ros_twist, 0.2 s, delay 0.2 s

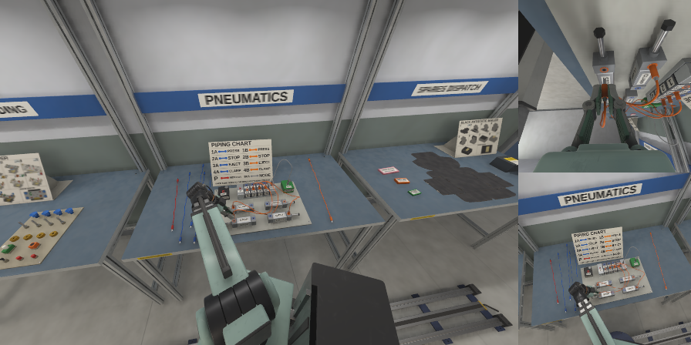R 263 -397 99, -53 -20 -82, 35 -94 0, 10. Base. Camera -22 88 852, 20 -74 -65, -96 -27 0

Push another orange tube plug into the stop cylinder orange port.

twist: {linear: {x: 0.000, y: 0.000, z: 0.000}, angular: {x: 0.00, y: 0.00, z: 0.00}}
gripper: {position: 0.000}
cmd_vel: {linear: {x: 0.000, y: 0.000}, angular: {z: 0.00}}
